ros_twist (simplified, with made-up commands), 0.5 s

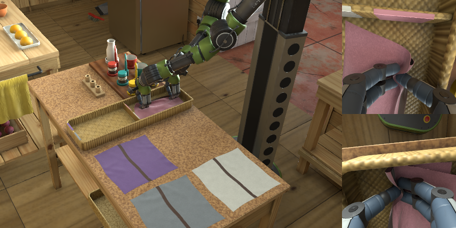R 418 -37 21, -1 3 -100, -26 96 3, 0, tips 0 -5 142, 12 6 144, -12 7 145. L 578 -8 22, 4 -6 -100, 24 -97 7, 0, tips 0 4 141, 12 -7 144, -12 -7 144. Base. Camera 1007 1490 1183, -28 -74 -61, -94 34 3

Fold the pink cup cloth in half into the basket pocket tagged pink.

right_twist: {linear: {x: -0.001, y: 0.013, z: 0.075}, angular: {x: 0.13, y: 0.02, z: 0.05}}
right_gripper: {position: 0.000}
right_thumb: {thumb_x: 0.000, thumb_y: 0.000, thumb_z: 0.000}
right_index: {index_x: 0.000, index_y: 0.000, index_z: 0.000}
right_middle: {middle_x: 0.000, middle_y: 0.000, middle_z: 0.000}
left_twist: {linear: {x: -0.007, y: 0.036, z: 0.076}, angular: {x: -0.05, y: 0.02, z: 0.00}}
left_gripper: {position: 0.000}
left_thumb: {thumb_x: 0.000, thumb_y: 0.000, thumb_z: 0.000}
left_index: {index_x: 0.000, index_y: 0.000, index_z: 0.000}
left_middle: {middle_x: 0.000, middle_y: 0.002, middle_z: -0.001}
cmd_vel: {linear: {x: 0.000, y: 0.000}, angular: {z: 0.000}}
